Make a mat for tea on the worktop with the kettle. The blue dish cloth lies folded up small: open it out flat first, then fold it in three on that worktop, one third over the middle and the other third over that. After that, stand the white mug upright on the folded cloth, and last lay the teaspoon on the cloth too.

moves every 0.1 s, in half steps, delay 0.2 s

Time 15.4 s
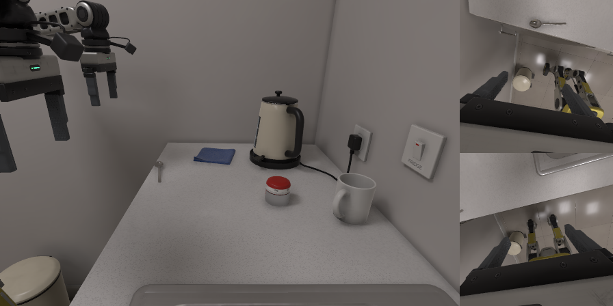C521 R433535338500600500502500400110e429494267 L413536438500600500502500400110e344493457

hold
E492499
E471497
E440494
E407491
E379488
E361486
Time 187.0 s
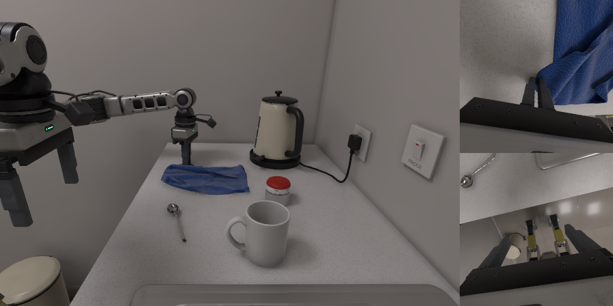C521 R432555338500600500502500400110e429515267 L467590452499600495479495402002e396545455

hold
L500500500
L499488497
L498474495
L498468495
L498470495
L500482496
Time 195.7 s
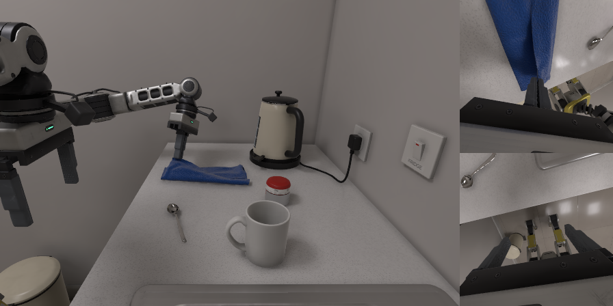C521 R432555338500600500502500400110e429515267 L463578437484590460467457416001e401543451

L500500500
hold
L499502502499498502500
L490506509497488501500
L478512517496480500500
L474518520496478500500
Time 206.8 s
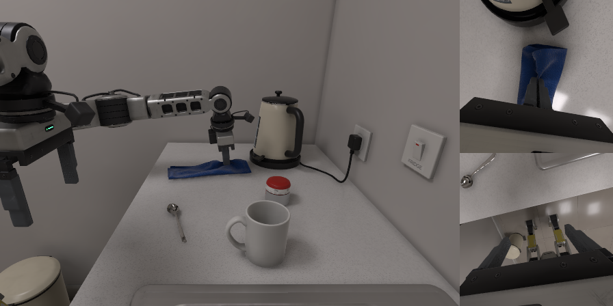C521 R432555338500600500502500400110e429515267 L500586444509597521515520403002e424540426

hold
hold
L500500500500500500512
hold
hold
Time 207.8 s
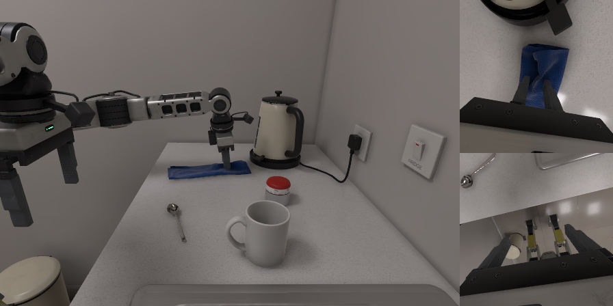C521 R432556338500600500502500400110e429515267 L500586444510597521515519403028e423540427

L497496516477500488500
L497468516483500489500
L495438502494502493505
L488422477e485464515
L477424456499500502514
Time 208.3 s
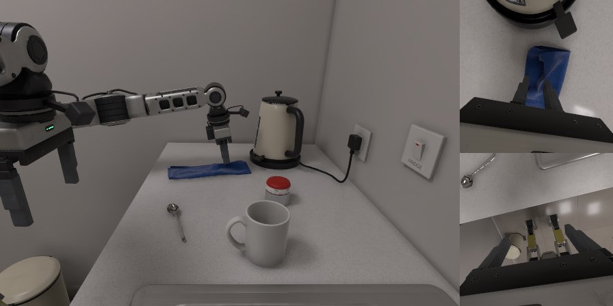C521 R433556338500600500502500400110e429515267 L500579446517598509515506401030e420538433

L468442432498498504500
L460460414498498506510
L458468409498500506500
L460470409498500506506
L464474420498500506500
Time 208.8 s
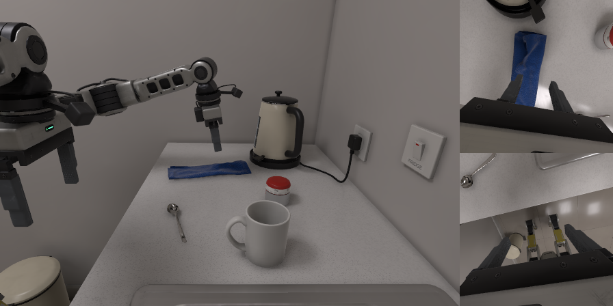C521 R432555338500600500502500400110e429515267 L491565428515599508515506401054e416534437

L473480436498500506500
L485488463
hold
hold
hold
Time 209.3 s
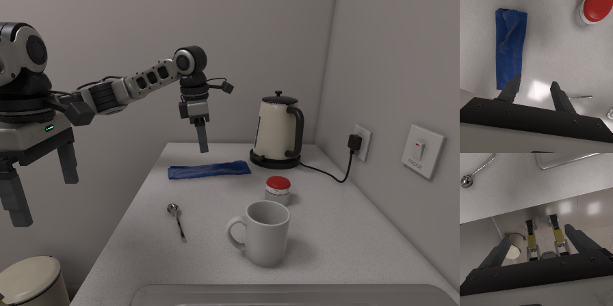C521 R432556338500600500502500400110e429515267 L485560414512599507515505401060e417533436

hold
L513520521504478491492e493502510
L528540542510454481483
L533548555513440475500
L535550556512436472491
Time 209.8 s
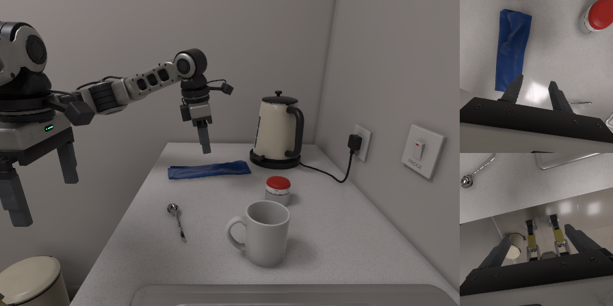C521 R432555338500600500502500400110e429514267 L488564419517598513532507405043e416534438

L536550559512436472500
L535550556514440473496
L528548547511450479500
L521546537507464483500
L518546529504482491500
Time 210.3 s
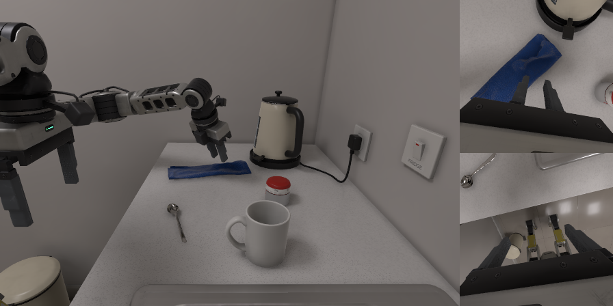C521 R433556338500600500502500400110e429515267 L497578434525590536579502438030e416541438

L514542523502494496500
L516526524
L517512527e507494494
L519502527e509492489
L519498527
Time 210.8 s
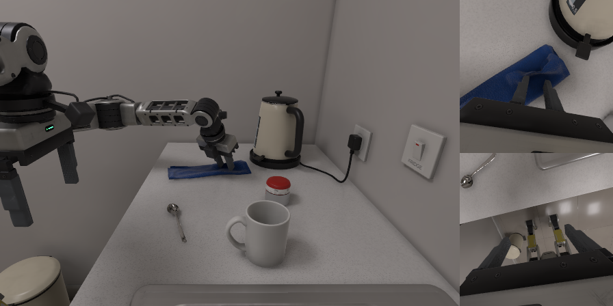C521 R432556338500600500502500400110e429515267 L501587441526588540584500445030e417544436

L518500529
L520500530
L521500528
L519500527
L518498529
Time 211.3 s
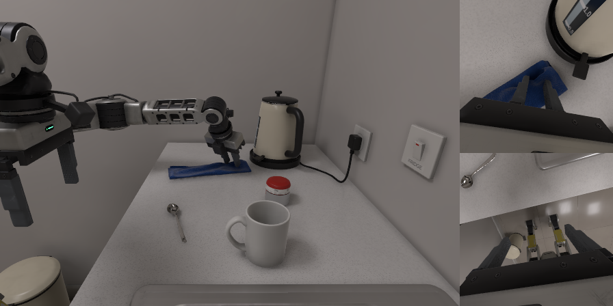C521 R432556338500600500502500400110e429515267 L507587449526588539584500445030e421543432

L519492527
L510470513
L498446495500502500507
L483438473498512506500
L472442453495524511519
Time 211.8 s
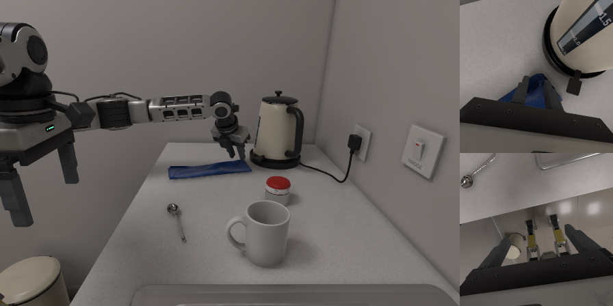C521 R433556338500600500502500400110e429515267 L510580453526588539583500445030e424540427

L460454431493538517500
L451462414491548520511e474482535
L447466408490552524500
L445466409488552523512
L445466409488552523500
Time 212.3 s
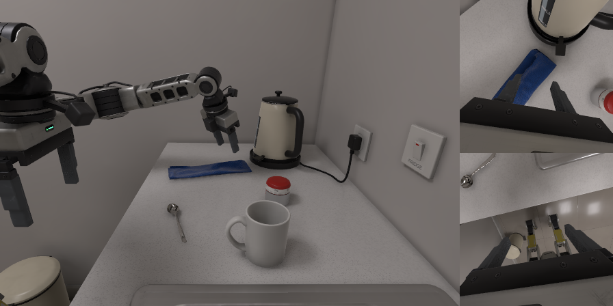C521 R432556338500600500502500400110e429515267 L499568434524594524558507419060e418535435

L444466411490550524508
L453470421491544520500
L463478439491534516500
L479488467493520510500
L492496488
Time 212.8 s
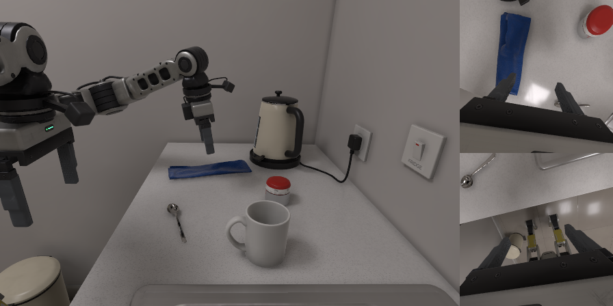C521 R432555338500600500502500400110e429515267 L486559413513599508518505402080e417532435

hold
hold
L512500472500500494504
L522500442501502487510e512494481
L529498421501504483500
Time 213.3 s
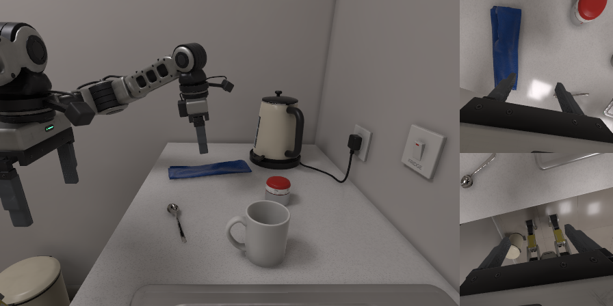C521 R432555338500600500502500400110e429515267 L486559410513599507515505401082e418532434

L533496412500504480507
L535496406500502478500
L536496404500502478506
L534496404499504478500
L535496406499504478507e520494452
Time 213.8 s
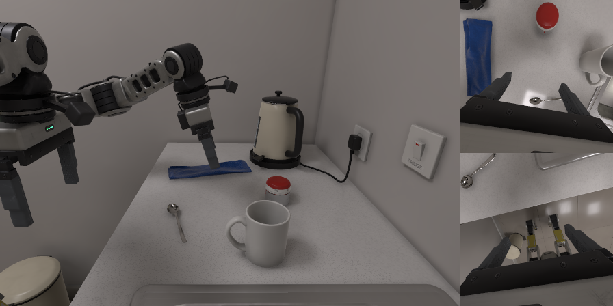C521 R432556338500600500502500400110e429515267 L495558386531595507513503401103e425531423

L537498407500504478500
L539500408500504478500
L540512410499502487500
L541522418
L538526429499500497500
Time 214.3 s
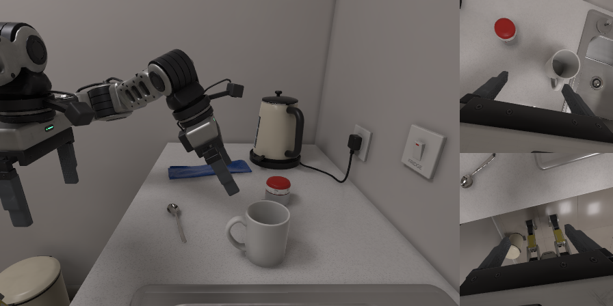C521 R432555338500600500502500400110e429515267 L505558360547588505510501401110e431531406

L531522448
L518514473
hold
hold
hold
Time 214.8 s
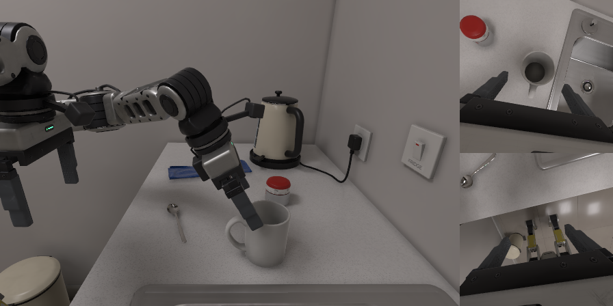C521 R432556338500600500502500400110e429515267 L512563348548587505510500401110e433532392

L510518502
L521536502
L525544502
L523542501
L523542503
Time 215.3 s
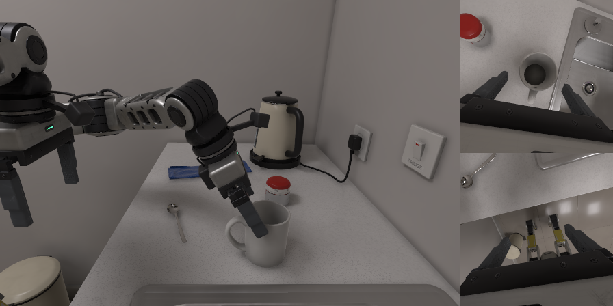C521 R433556338500600500502500400110e429515267 L515569349548588505510500401110e433535390

L525544502
L523542501
L521536502
L512522503
hold
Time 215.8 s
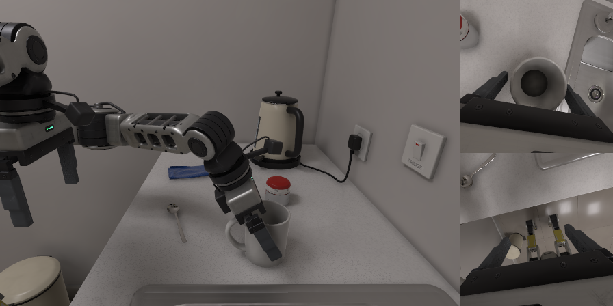C521 R432556338500600500502500400110e429515267 L521580350548588505510500401110e433540383

L500500500
hold
L500500500500500500460
L500500500500500500460
L500500500500500500460
L500500500500500500460
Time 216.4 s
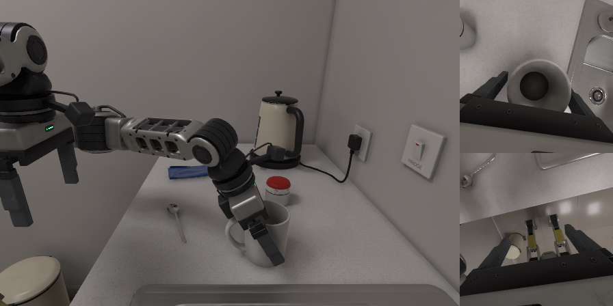C521 R432556338500600500502500400110e429515267 L522581350548587505510500401086e433541383

L500500500500500500490
L500500500500500500490
L500500500500500500490
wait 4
L493470512
L486442527e501470544
L478434552500494500500e497466568
L470446572500488500500
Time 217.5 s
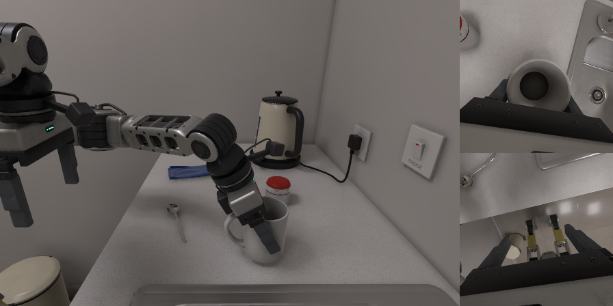C521 R433556338500600500502500400110e429515267 L521576352548587505510500401077e433538387

L467468588500484500500
L468484597500480500500
L467494599500478500500
L466496601500478500500e477500581
L468496602500478500500e473498575
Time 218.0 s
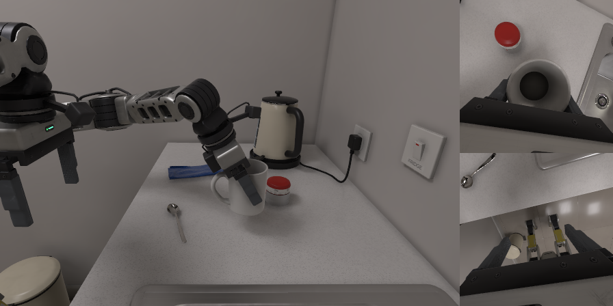C521 R433556338500600500502500400110e429515267 L512568375547587513525500403077e430536411

L472496603500478500500e469500569
L476496603499478502500e471502557
L482496603499478502500e473502549
L489498604500478500500e473502543
L495500604500476500500e477498534
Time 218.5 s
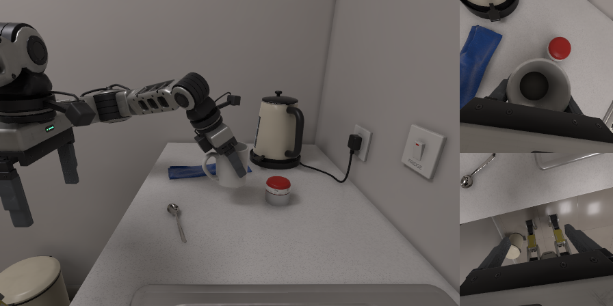C521 R433555338500600500502500400110e429515267 L505567404543588522545500411077e422536429

L500500604500476500500
L500498604503478499500
L498500601502480501500
L499502595500480500500
L498508571501484498500
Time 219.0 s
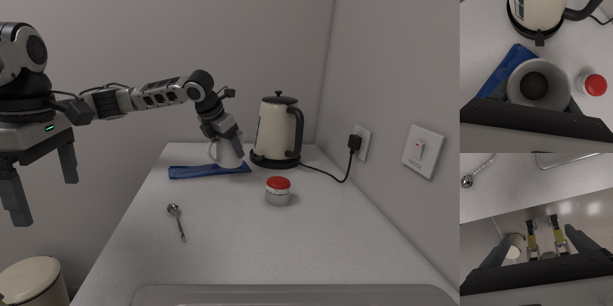C521 R433555338500600500502500400110e429515267 L504568432538587531563501422077e417537436

L499514548501490498500
L501520529
L499524517500498500500
L500524511
L501524507
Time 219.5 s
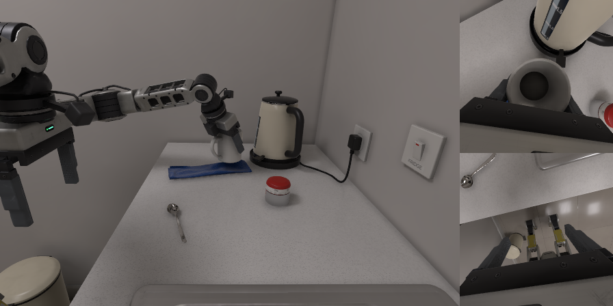C521 R433556338500600500502500400110e429515267 L504573445535587534569500428077e415539439

L501526507
L501526507
L498514504
hold
L500498500
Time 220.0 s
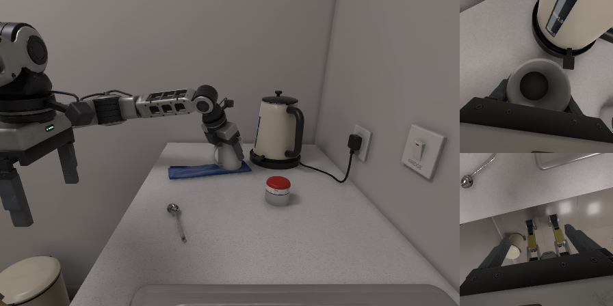C521 R433556338500600500502500400110e429515267 L505580447535587534569500428077e415542439

L500498500
hold
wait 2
L500500500500500500533
hold
hold
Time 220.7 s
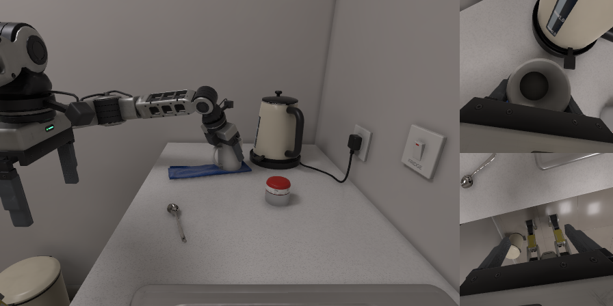C521 R433556338500600500502500400110e429515267 L505579447535587534569500428077e415542439

hold
L498496499e497492501
L490474492e493482506
L483448484
L481432479
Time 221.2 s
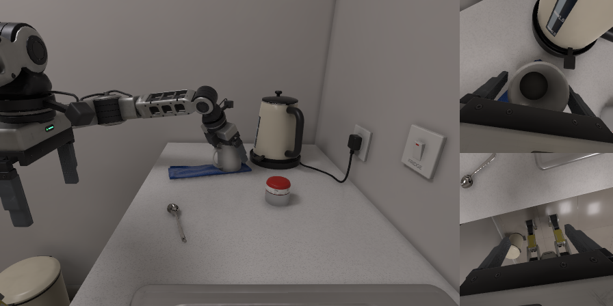C521 R433556338500600500502500400110e429515267 L504579447535587534569500428110e414540440

L478430480
L480434481
L483444484
L489466489
hold
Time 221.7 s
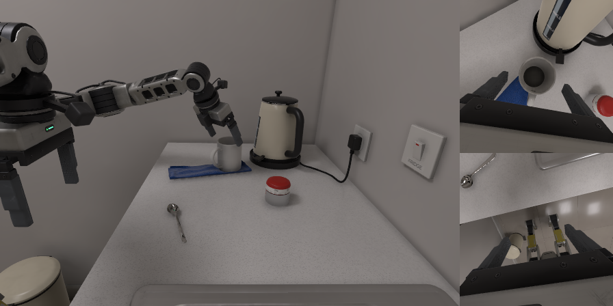C521 R432556338500600500502500400110e429515267 L499561442536587534569500428110e413534441

hold
hold
hold
L486502470493484501493
L470502437485468505484
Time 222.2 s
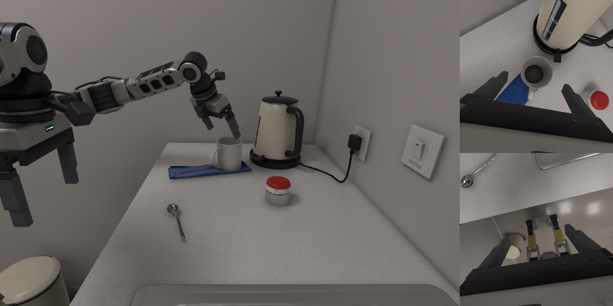C521 R432556338500600500502500400110e429515267 L498558441535587534569500428110e413533440

L461502412481458505500e521492476
L456502403479450504491e516490477
L454504398476448505500e517482475
L455506396476448505489e513474475
L458514398476448505500e510472476
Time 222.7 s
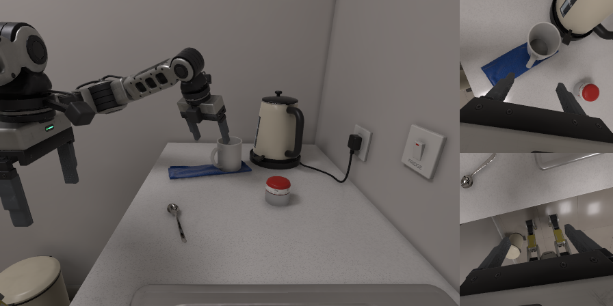C521 R432555338500600500502500400110e429514267 L488559418520594528592493461085e417531435

L463526398476450505489e510476476
L469538398478452506500e515494474
L474548402478454506489e520512474
L478554402478456506500
L481552407479458504493
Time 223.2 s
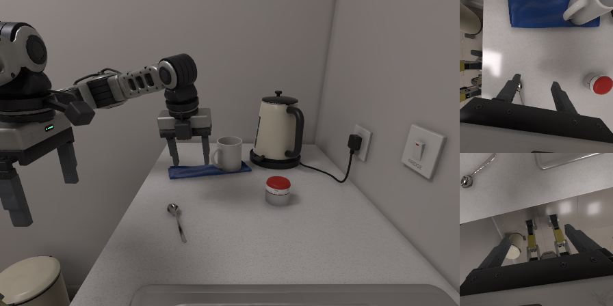C521 R432555338500600500502500400110e429515267 L478567390505599514599494508052e421528428

L484546419481464503500
L488536436486470503500
L492520462493482501500
hold
L500500500
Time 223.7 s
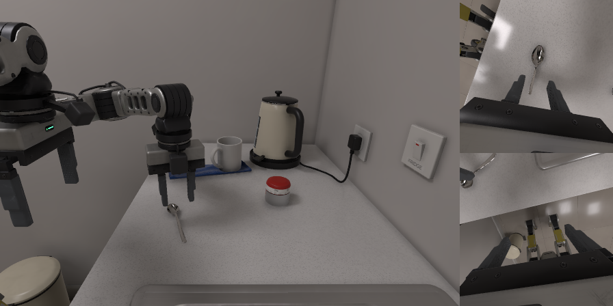C521 R433556338500600500502500400110e429515267 L474578371500600501593500538045e425534422

hold
hold
hold
L500516500
L500532500
L500538500
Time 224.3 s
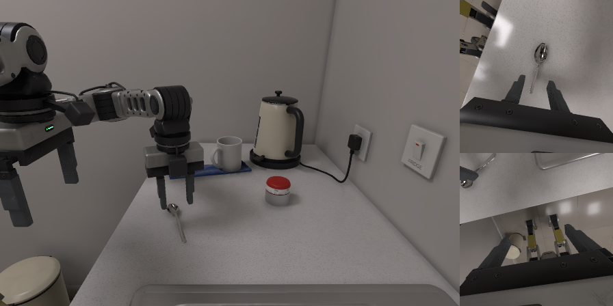C521 R432555338500600500502500400110e429515267 L474579371500600501593500538045e425535423

L499536502
L502536501
L500534500
L500522500
hold
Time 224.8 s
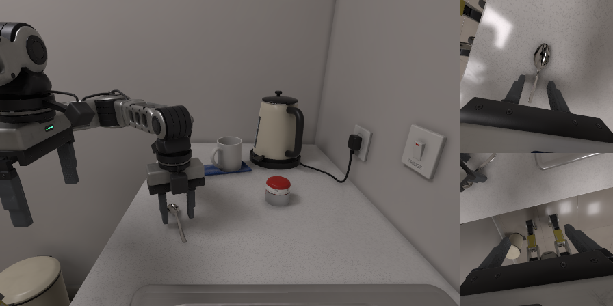C521 R433556338500600500502500400110e429515267 L474589371500600501593500538045e425540423

hold
L500500500500500500485
hold
hold
hold
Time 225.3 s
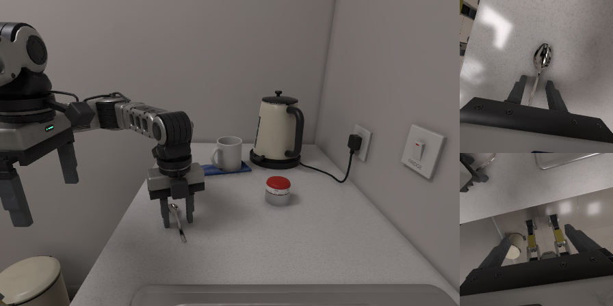C521 R432556338500600500502500400110e429515267 L474590371500600501593500538030e425540423

L500500500500500500485
hold
L500498500500500500485
hold
L500500500
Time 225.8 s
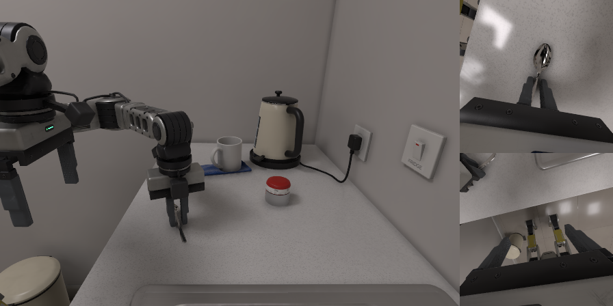C521 R432556338500600500502500400110e429515267 L474590371500600501593500538005e425540423

hold
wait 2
L500496500
L500480500
L500462500
L500454500e499472497
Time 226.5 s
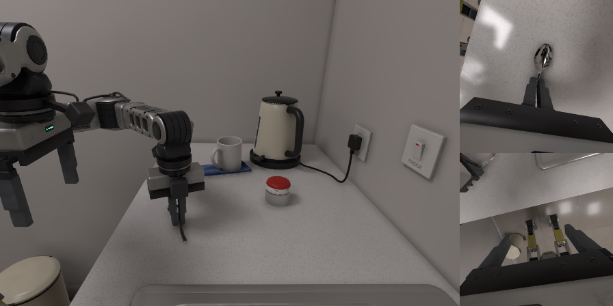C521 R433556338500600500502500400110e429515267 L474588371500600501593500538005e425540423

L500456500
L500474500
hold
hold
L493496527500524500500
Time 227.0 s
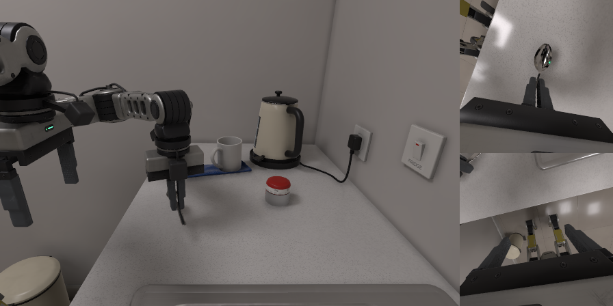C521 R432556338500600500502500400110e429515267 L474580371500600501593500538005e425535423

L486492555500548500500
L481490570497558501500
L480490572499560502500
L480490572502562501500
L480490572502564501500
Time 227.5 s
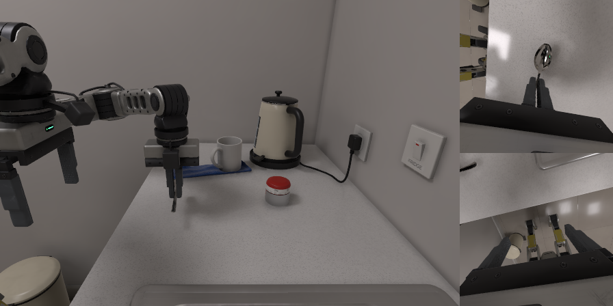C521 R433556338500600500502500400110e429515267 L471578385500600500600500498005e419536434

L482490573500564500500e459494546
L484492574499562502500
L488494575500560500500
L490498576502558501500
L493500578502556501500
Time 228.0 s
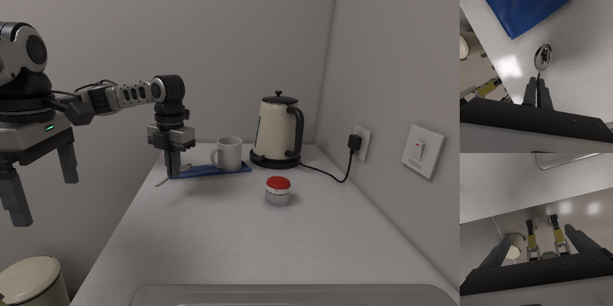C521 R432556338500600500502500400110e429515267 L466575405500600500582500443005e408536445

L499504580500554500500
L501506581500552500500
L504508578502552501500
L507512570502548501500
L509516560500542500500
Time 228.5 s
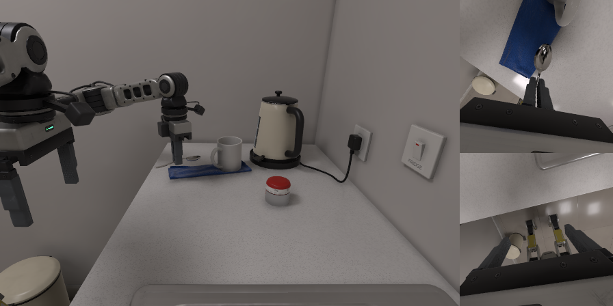C521 R432556338500600500502500400110e429515267 L466577427500600500544500410005e400538452

L513520542500526500500
L516522524
L519526510
L521528507
L521528507
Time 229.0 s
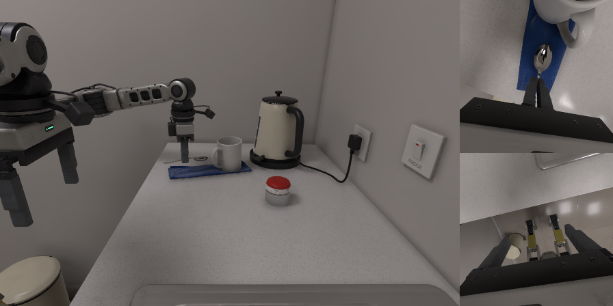C521 R432556338500600500502500400110e429515267 L469582437499600500525500403005e400540452

L518526508e508498492
L512516503e509498495
hold
hold
hold
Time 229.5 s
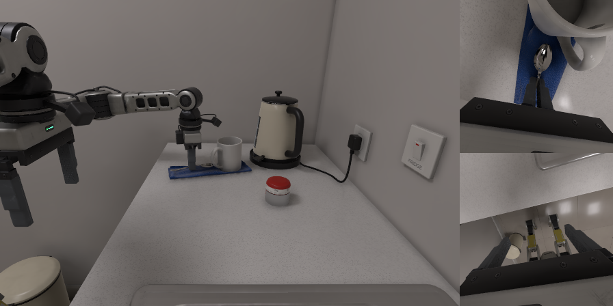C521 R432555338500600500502500400110e429514267 L473587438500600500525500403005e403541450

L500500500500500500510
L500500500501500498508
L500500500501500498511
L499500502500500500500
hold
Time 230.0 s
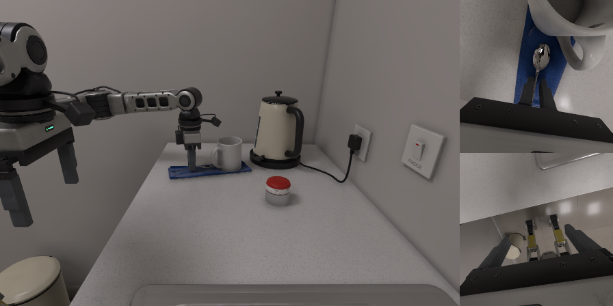C521 R432556338500600500502500400110e429514267 L473587438501600501525501403025e402541450

hold
L501494498500500500504
L496468498
L492436499500500500505
L485414500
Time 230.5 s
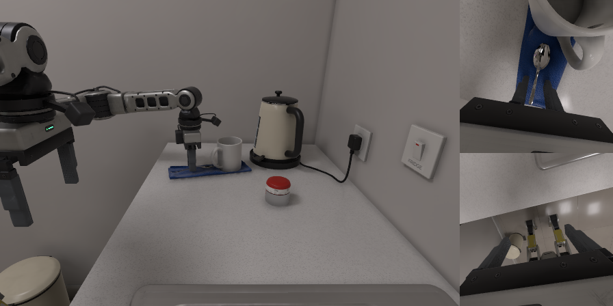C521 R433556338500600500502500400110e429514267 L473585438500600501525501403030e402540450

L477408503500500500513
L455418518
L435434531499500502512
L424444537
L421450538500500500512e437482530
